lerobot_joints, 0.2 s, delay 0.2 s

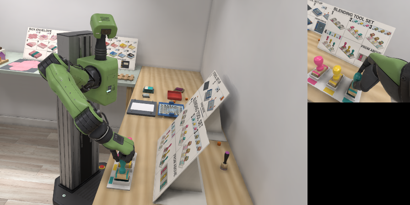R joints -35 126 73 55 117, 524 -422 105, -11 25 -96, 87 49 3, 13, tips 15 27 124, 15 65 125, 7 44 66, -10 42 58. Torso joints 513. Base. Camera 975 -1087 675, -43 82 -39, 86 50 10
{"j1.pos": -35.1, "j2.pos": 126.0, "j3.pos": 72.8, "j4.pos": 55.1, "j5.pos": 116.6, "grip.pos": 14, "thumb_x.pos": 14.8, "thumb_y.pos": 26.9, "thumb_z.pos": 124.3, "index_x.pos": 14.9, "index_y.pos": 65.4, "index_z.pos": 125.5, "middle_x.pos": 6.7, "middle_y.pos": 44.4, "middle_z.pos": 65.5, "ring_x.pos": -9.9, "ring_y.pos": 41.7, "ring_z.pos": 58.0, "t1.pos": 513.1, "forward.pos": 0.0, "left.pos": 0.0, "turn_left.pos": 0.0}

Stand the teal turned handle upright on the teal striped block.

{"j1.pos": -35.4, "j2.pos": 126.3, "j3.pos": 72.8, "j4.pos": 54.7, "j5.pos": 116.8, "grip.pos": 0, "thumb_x.pos": 15.7, "thumb_y.pos": 34.8, "thumb_z.pos": 122.5, "index_x.pos": 15.9, "index_y.pos": 56.7, "index_z.pos": 123.5, "middle_x.pos": 6.6, "middle_y.pos": 44.1, "middle_z.pos": 65.8, "ring_x.pos": -9.9, "ring_y.pos": 41.3, "ring_z.pos": 58.2, "t1.pos": 513.2, "forward.pos": -0.1, "left.pos": 0.0, "turn_left.pos": 0.0}
